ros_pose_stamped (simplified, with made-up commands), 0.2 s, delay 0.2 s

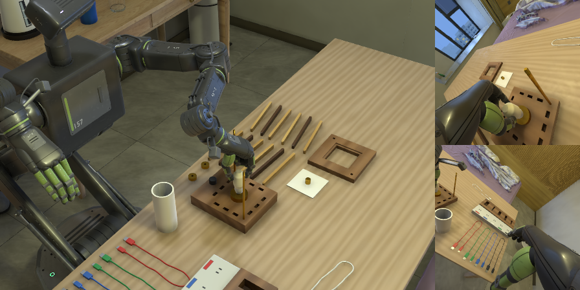R 369 -327 306, 0 0 -100, 100 0 0, 96, tips 15 -12 123, 21 106 124, 4 106 125, -13 107 122, -28 104 102. L 568 87 116, 0 0 -100, -63 -78 1, 15, tips 14 -26 124, 15 -66 126, 6 -45 63, -10 -43 56, -22 -42 51. Base. Camera 1194 -809 1128, -47 61 -64, 80 59 -3
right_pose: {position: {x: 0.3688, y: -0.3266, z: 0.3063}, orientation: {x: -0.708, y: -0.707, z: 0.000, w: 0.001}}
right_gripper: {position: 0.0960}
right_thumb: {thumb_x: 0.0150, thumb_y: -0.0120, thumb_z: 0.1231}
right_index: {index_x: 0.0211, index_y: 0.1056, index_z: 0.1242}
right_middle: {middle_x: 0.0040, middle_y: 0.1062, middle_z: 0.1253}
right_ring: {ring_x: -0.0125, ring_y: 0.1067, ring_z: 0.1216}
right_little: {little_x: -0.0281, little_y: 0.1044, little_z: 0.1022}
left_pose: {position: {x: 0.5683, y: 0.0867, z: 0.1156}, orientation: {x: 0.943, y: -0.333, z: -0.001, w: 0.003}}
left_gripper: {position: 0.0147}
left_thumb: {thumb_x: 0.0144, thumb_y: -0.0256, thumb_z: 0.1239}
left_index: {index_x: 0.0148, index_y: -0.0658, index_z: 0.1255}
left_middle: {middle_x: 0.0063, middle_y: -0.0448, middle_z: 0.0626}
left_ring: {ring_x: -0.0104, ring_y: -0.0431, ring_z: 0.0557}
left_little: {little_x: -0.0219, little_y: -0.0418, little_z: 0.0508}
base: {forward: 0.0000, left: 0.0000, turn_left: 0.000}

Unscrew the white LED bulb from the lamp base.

right_pose: {position: {x: 0.3684, y: -0.3267, z: 0.3063}, orientation: {x: -0.708, y: -0.707, z: 0.000, w: 0.001}}
left_pose: {position: {x: 0.5678, y: 0.0868, z: 0.1157}, orientation: {x: 0.947, y: -0.321, z: -0.001, w: 0.002}}
left_gripper: {position: 0.0000}
left_thumb: {thumb_x: 0.0179, thumb_y: -0.0418, thumb_z: 0.1198}
left_index: {index_x: 0.0181, index_y: -0.0479, index_z: 0.1195}
left_middle: {middle_x: 0.0063, middle_y: -0.0446, middle_z: 0.0629}
left_ring: {ring_x: -0.0108, ring_y: -0.0437, ring_z: 0.0554}
left_little: {little_x: -0.0212, little_y: -0.0412, little_z: 0.0506}
base: {forward: 0.0001, left: -0.0001, turn_left: 0.000}
